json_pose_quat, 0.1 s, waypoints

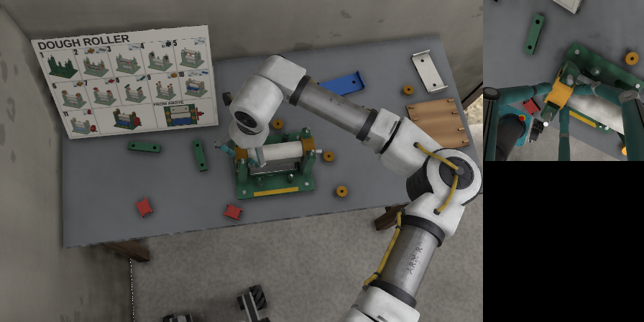R 530 -224 141, 5 6 -100, -20 -98 -7, 32, tips 0 -25 199, 17 12 199, -18 12 200. Base. Camera 182 -110 1179, 30 -9 -95, -30 -95 0
{"arm": {"position": [0.530, -0.224, 0.141], "rotation": [0.032, -0.994, 0.102, -0.021], "gripper": 0.032, "thumb": [0.000, -0.025, 0.199], "index": [0.017, 0.012, 0.199], "middle": [-0.018, 0.012, 0.200]}, "base": [0.000, 0.000, 0.000]}

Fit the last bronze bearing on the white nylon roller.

{"arm": {"position": [0.530, -0.222, 0.142], "rotation": [0.036, -0.994, 0.104, -0.018], "gripper": 0.060, "thumb": [0.000, -0.043, 0.199], "index": [0.028, 0.020, 0.199], "middle": [-0.025, 0.018, 0.199]}}
